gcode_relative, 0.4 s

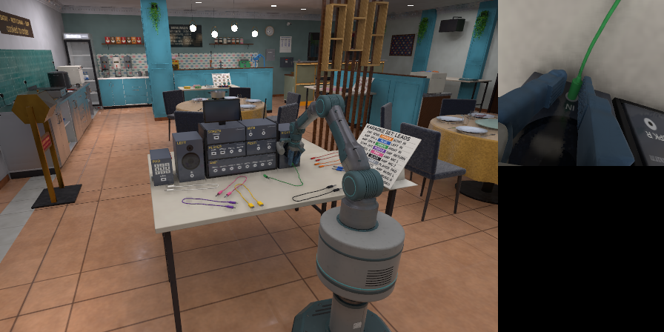R 717 56 841, 22 4 -97, -16 99 0, 22. Base. Camera -973 705 1511, 91 -20 -36, -22 -98 -1

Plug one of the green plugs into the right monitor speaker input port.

G91 G1 X-24.6 Y0.4 Z34.1
